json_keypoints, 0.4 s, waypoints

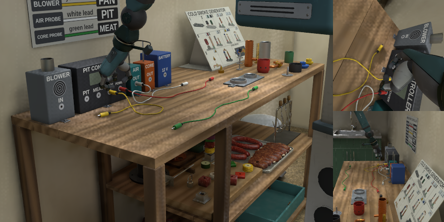R 605 231 880, 35 -43 -83, 24 90 -36, 14, tips 18 26 106, 17 68 108, 7 43 74. Base. Camera -511 832 1192, 78 -55 -30, -58 -81 -2
{"arm": {"points": [563.1, 282.6, 980.1, 600.9, 215.8, 886.2, 609.2, 246.7, 873.9], "thumb": [17.5, 26.2, 106.5], "index": [17.3, 67.5, 107.6], "middle": [6.6, 43.4, 73.9]}, "base": [0.0, 0.0, 0.000]}

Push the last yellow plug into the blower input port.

{"arm": {"points": [573.8, 272.4, 984.0, 585.8, 222.0, 874.5, 606.0, 249.1, 869.5], "thumb": [17.5, 26.3, 106.6], "index": [17.2, 67.8, 107.6], "middle": [6.6, 43.4, 73.4]}, "base": [0.1, 0.0, 0.001]}
